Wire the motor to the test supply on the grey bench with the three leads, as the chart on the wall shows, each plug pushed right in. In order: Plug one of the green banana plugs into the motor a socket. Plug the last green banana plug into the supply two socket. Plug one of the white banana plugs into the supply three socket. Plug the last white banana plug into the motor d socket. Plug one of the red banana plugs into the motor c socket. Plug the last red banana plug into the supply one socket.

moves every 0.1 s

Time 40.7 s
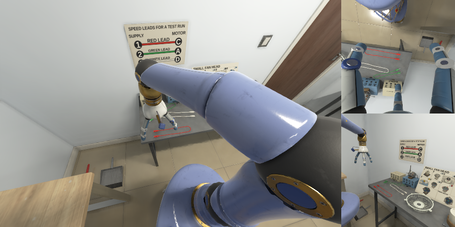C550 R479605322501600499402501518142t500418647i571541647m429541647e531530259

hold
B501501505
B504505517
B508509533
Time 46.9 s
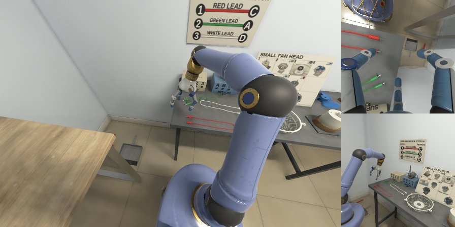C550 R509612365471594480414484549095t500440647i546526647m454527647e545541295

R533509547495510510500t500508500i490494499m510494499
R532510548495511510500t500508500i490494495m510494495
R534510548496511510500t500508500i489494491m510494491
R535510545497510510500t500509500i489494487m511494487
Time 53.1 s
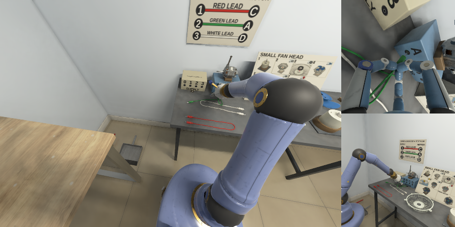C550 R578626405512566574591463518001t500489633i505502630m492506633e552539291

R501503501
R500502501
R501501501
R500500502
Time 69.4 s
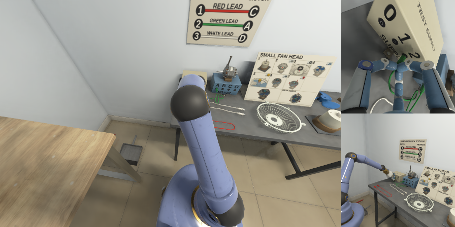C550 R543627416518568571593464511002t500489632i505502630m492506633e506550300

R502500508500501500500t500506497
R501500507
hold
hold
R502500503
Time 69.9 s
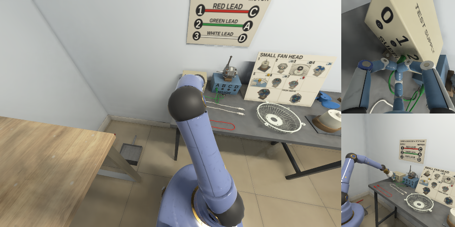C550 R543626417519569570593465510002t500489632i504502630m492506633e505551301

R502500501
R501499499
R501499497t500505497i497499498m507495495
R501500496t500501499i499500499m502498498
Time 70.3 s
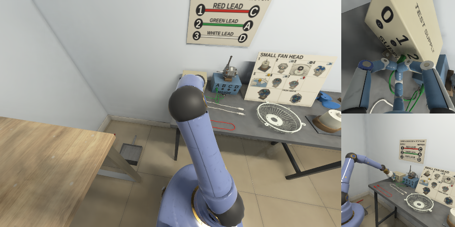C550 R543626416519568571593464510001t500489633i505502630m492507633e506550300

R500500496t500499500i500500499m499500500
R499499496t500498500i501501500m498501500
R499498496t500495500i505503501m495502500
R498491494498503501500t500491500i510506502m492504499
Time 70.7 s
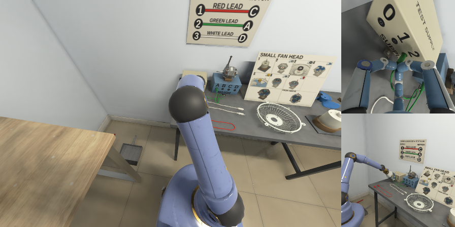C550 R543626414519568571593464510005t500487633i506503630m490507633e505550298

R498481491496507502500t500493500i510506502m493503499
R502475486495512502500
R509474482495517502500
R520482482495522501500m499500500
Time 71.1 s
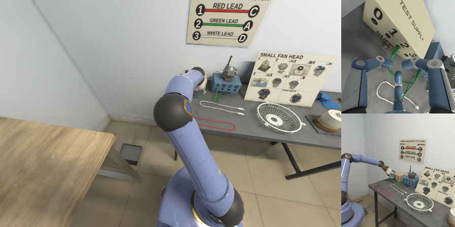C550 R545617408528573562595468496022t500480633i516509632m484510632e495553295

R529493484497526501500
R534499484498528500500
R536501484498528500500i501501500
R536502484499529501500
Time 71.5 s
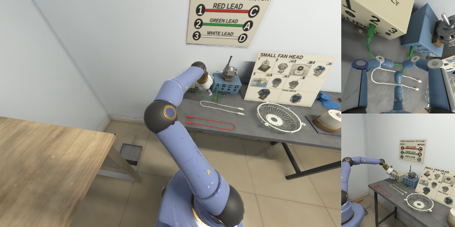C550 R559615399548576544586469460023t500480633i516509632m483510633e488564301

R536502484499529501500
R536501483499528501500
R537502483499528501500e513524528
R536502483499528501500
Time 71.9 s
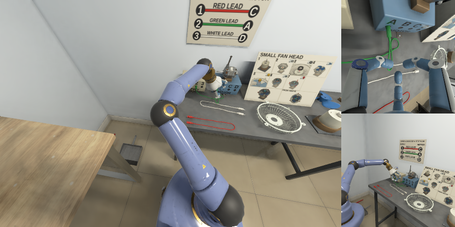C550 R575616390560578519562470427023t500480633i517510632m483510633e491574312

R535502484499527501500
R535502484499527501500
R535504484500528501500
R533506485500526501500
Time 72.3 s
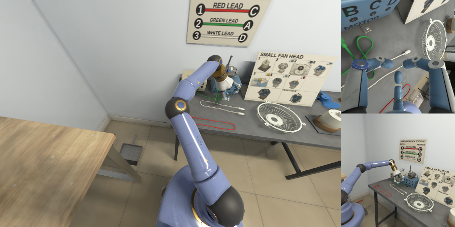C550 R590617381561579492526471408024t500480633i517510632m483510633e503580324

R529508486500522502500
R521513490500513501500
R511516495500504500500
R504510498
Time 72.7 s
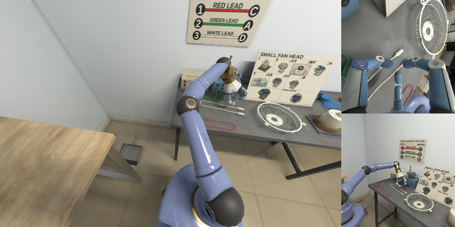C550 R599622376557580480507471405024t500480633i517510632m483510633e512584329

R501503500500500500500
R500500500
hold
R501501499
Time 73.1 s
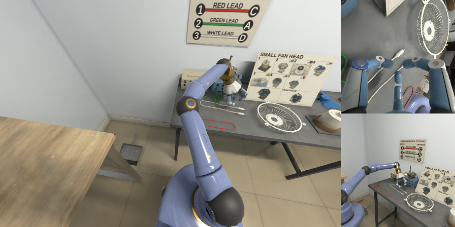C550 R600623376557580480507471405024t500480633i517510632m483510633e512585329

R506510498
R511518496
R514522494500501500500e501512505
R514521494
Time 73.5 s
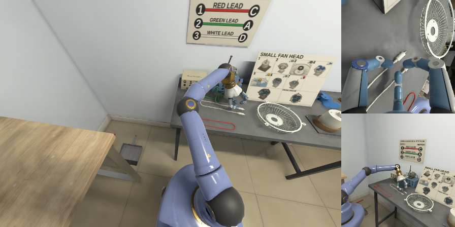C550 R604630374557580479506471405024t500480633i517510632m483510633e513588330

R513518495
R510513496t500503500i498499500m502498500
R505507497t500505500i496498500m504497500
R501504498t500505500
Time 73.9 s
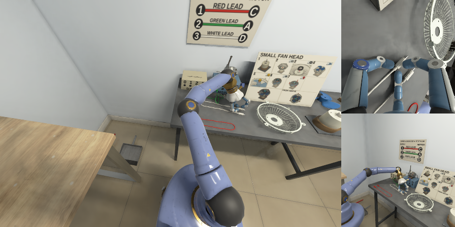C550 R608635373557580479506471404019t500483632i516509632m485509632e514590331

Rt500504500i496498500m504497500
Rt500504500i496497500m504497500
Ri496497500m504497500
Rt500504500i496497500m504497500
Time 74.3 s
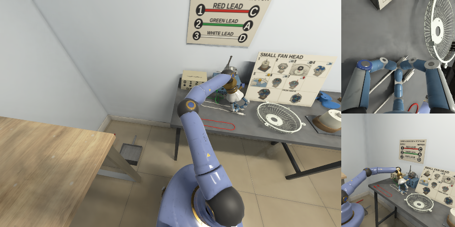C550 R608636372557580480506471404008t500488632i511506632m490507632e513590331

Rt500504501i496498500m504497500
R500500499t500499500i499500499m500499499
R500490500499498499500t500501498i496498497m503497497
R499478501499495498500t500502497i495497496m504496496
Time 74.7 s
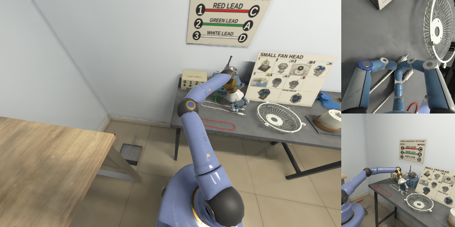C550 R608634372557579480507471405006t500488633i509505632m491506633e513589331

R494468503499492497500t500504497m505497496
R490466504499490497500t500504498i498499499m504497497
R484473507499484497500m505496496
R477482511500478496500i499499500
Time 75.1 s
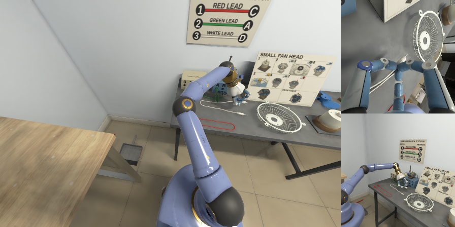C550 R604621375563577489522469408004t500488632i507504630m491506633e507582326

R472491512500474496500e464487476
R469498513500472497500
R467501514500471497500t500504497
R466501513501471497500t500505497m506495495
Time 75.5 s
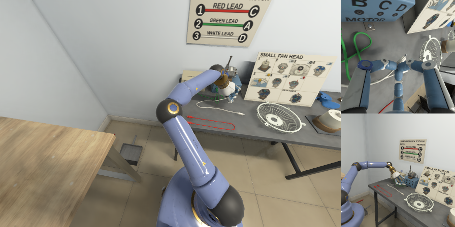C550 R591619382566573517557467425004t500489632i507504630m491506633e492575314

R466499512501471498500t500505496i498499499m507494494
R465498512501471498500
R466498512502472498500t500505496
R466499512502472499500
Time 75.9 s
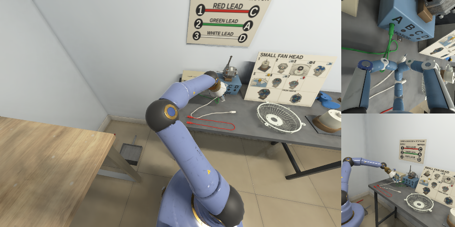C550 R576618390554570546582465455003t500489632i506503630m492506632e490560299

R466500513502471499500i497498498
R466501514502470499500
R466502514502471499500
R468503515502472500500
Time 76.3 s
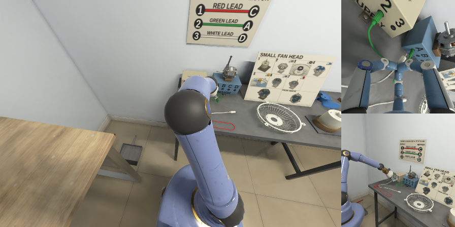C550 R560619398531568567593463494002t500489632i505502629m492506632e506543288

R474507518502477500500
R485509520502484501500
R493512518501491501500
R501512514
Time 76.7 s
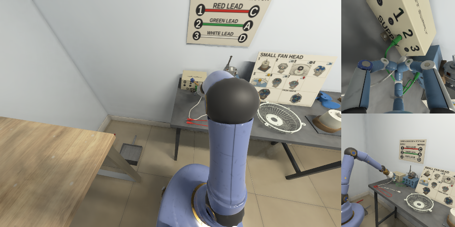C550 R551624406514566574591462516002t500489632i505502629m492506632e525539291

R501508508
hold
Rt500503499i499500500m505496497
R501500500500500501500
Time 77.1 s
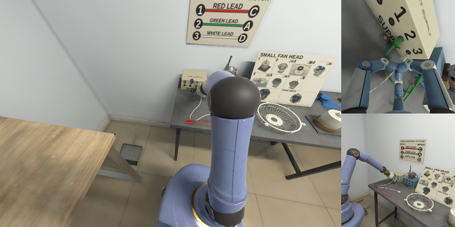C550 R551626408513566574591463517002t500489632i505502629m492506632e527540293

hold
Ri500501500m504496497
Rt500502498m503497497
Rt500502499
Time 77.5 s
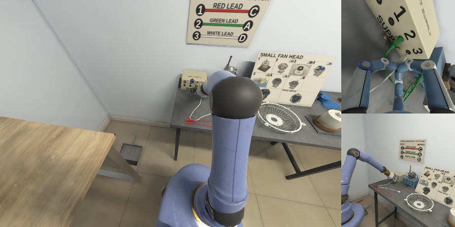C550 R551626408512566574592464517002t500489632i506503630m492506633e527540294

Rt500503498i499500500m504496496
Ri498499499m505495496
R501502500
R502504500
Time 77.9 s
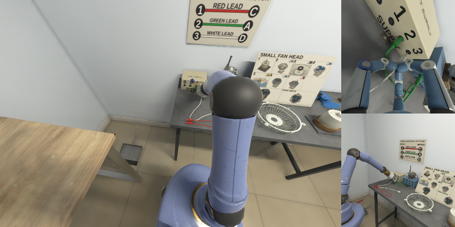C550 R552626408513566574592464517002t500489632i506503630m492506633e528540294

R502504501t500504498
R501502501
R501501502
R501501504t500503499i500500501m503496497
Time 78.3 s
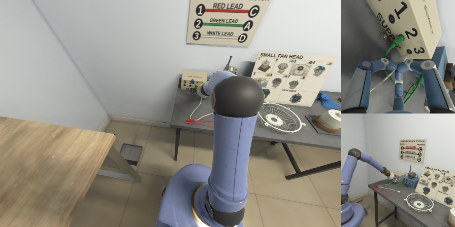C550 R552627409512566574592464517002t500489632i506503630m492506633e529541295

R501500506
R501499507
R501499506t500503498i499500500m504496497
R500500505t500504498i498499499m505495496
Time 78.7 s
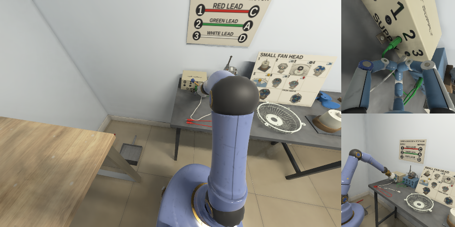C550 R553627411512566574592464517002t500489633i506503631m492506633e529542297

R500500504t500504497i497499498m506495495
Rt500505497m507494495
R501499502t500506496i496498498m508494494
Ri496498497
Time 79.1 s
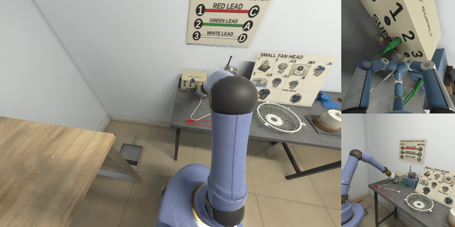C550 R553627412512566574592464517002t500489633i505503630m492506633e528542297

R500500502
hold
hold
R501500504498501500500
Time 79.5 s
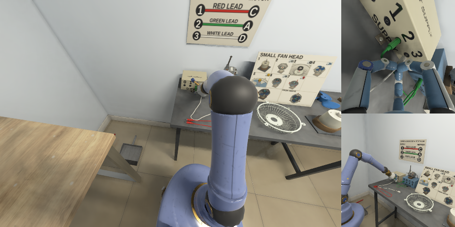C550 R553627412512566574592464517001t500490633i505502630m492506633e528542297

R501499507497503501500
R501499509497503501500
R501498510497503500500
R502498511498502500500
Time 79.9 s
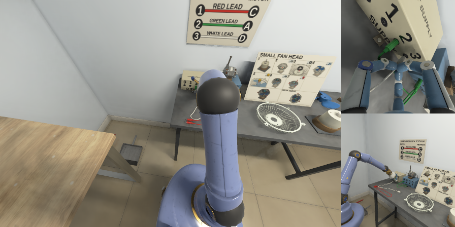C550 R553627414514570570593466516002t500489632i505502630m491506633e521545301

R502500509
R503500507
hold
R501501505
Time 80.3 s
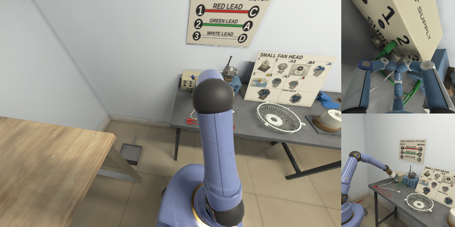C550 R553627415514571569593466516002t500489632i504502629m491506633e520546302

R500501502
R500501499
R500501497
R499501496t500503498i500500499m504496496
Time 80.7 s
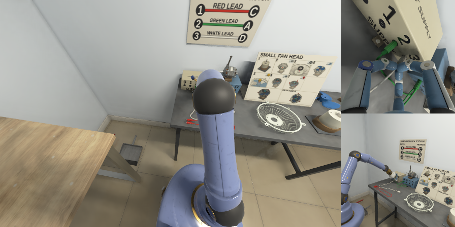C550 R553627414514570570593466515001t500490633i505503630m492506633e520545300

R499500496t500496499i507504501m497500498
R499500496t500491500i511507502m491503499
R500498496499501500500t500490501m490504500
R499489494498504500500t500492501m493504501
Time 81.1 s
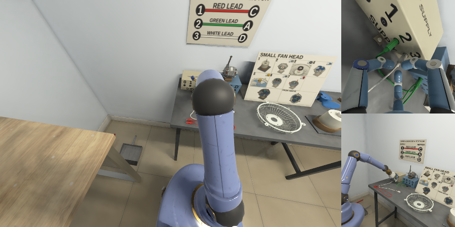C550 R553626412515571568593466514020t500482632i515509632m485509632e519545299

R498480490497507501500t500494501i503502501
R501476485496513501500t500498500m499500500e465506490
R507477482495518501500t500501500e460512492
R512483481496523501500
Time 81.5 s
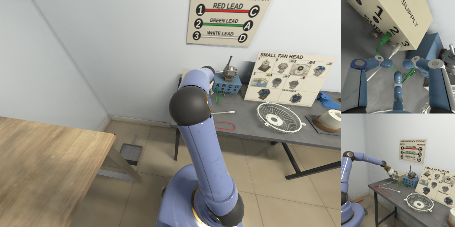C550 R555616405527575560595469496024t500479633i517510632m483510633e506547295

R519491481498527501500t500502500
R522497480499529500500
R523501479499529500500
R524502479499529500500
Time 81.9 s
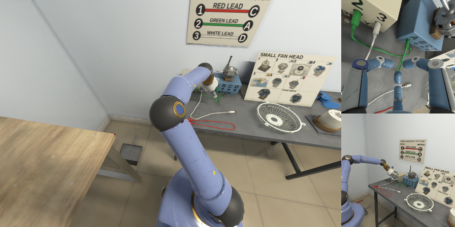C550 R565615394548577542585470457023t500480633i517510632m483510632e493557298

R523502479499529500500
R525502478499529500500
R526502478499529501500
R525503479499529501500
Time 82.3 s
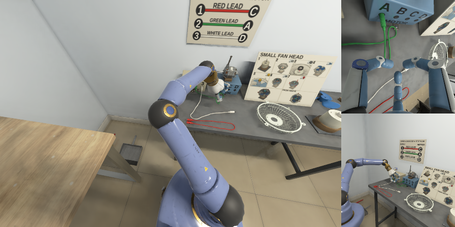C550 R576616383560578517560471425023t500480633i517510632m483510632e489567306

R524503479499529501500
R522502479499529501500
R522501479499528501500
R521504479500526501500
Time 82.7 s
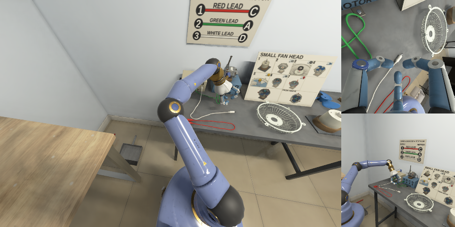C550 R585617372560579490523471407023t500480633i517510632m483510632e495575316

R520508481500523501500
R515513488499514501500
R509517496499506500500e505512509
R504511499e500509504
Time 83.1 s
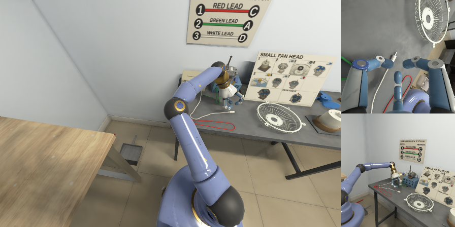C550 R590623367557579479506470405023t500480633i517510632m483510632e500580322

Re499503501
hold
hold
hold
hold
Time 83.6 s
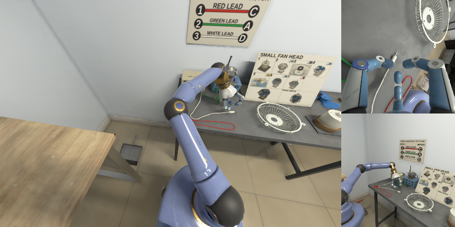C550 R591624367557579479506470405023t500480633i517510632m483510632e500581322

R497502499500494500500
R494504497500489500500
R492505496500485500500
R492508496500482500500
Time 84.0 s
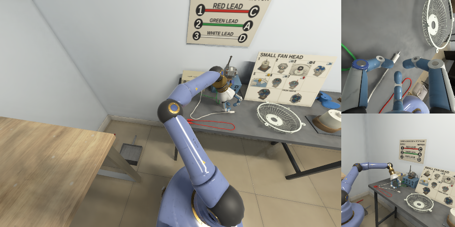C550 R588626367560579490524470407023t500480633i517510632m483510632e495578318

R492510496500482500500
R495511496500484500500
R502514497500489500500
R509517499501494500500
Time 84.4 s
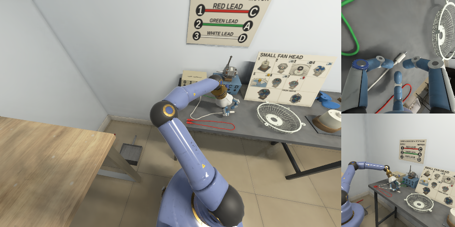C550 R588632366561579502542471414023t500480633i517510632m483510632e489574311

R511517500
R509513500500499500500t500503500i498499500m502499500
R506508500t500505500i496497500m504498500
hold
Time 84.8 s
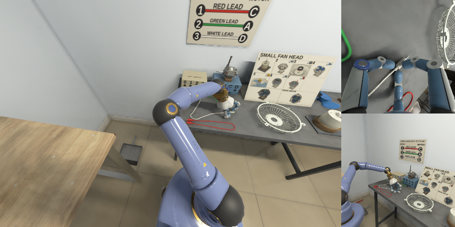C550 R591636366560580504544471415017t500484632i514508633m486509632e492574313

Rt500504500i496497500m503497500
Rt500504501i496498500m503497501
Ri496498500m503497501
R501503500t500504501i496498500m503497501
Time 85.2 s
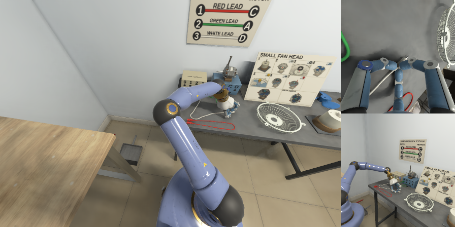C550 R591636366560580504544471415008t500489632i511506633m490508633e492573313

R501503500t500502500i498499500m501498500
R501501500t500501499i497498498m502497498
R500492500500498499500t500502497i495497496m504496496
R499480500500496497500
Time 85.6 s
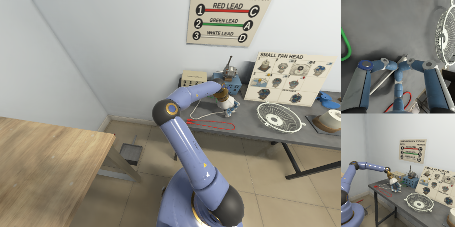C550 R591633366561579505545471416005t500489632i508504631m490507632e491573312

R499471502500491496500t500504498i496498498m505496497
R501470507501486496500
R506479510501481496500i498499500
R510491513501476496500m505496496
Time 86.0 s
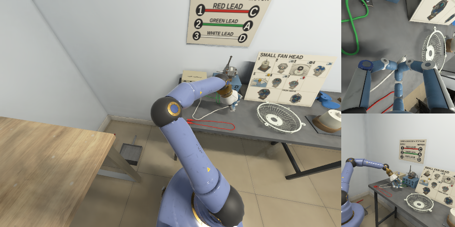C550 R593623371562575521563468429004t500489633i506504631m491506633e492564305

R513498515501473497500t500504497
R515501515502472497500t500505496i498498498m506495494
R515502515502472497500i497498498m507495494
R513502515502472498500m506494494
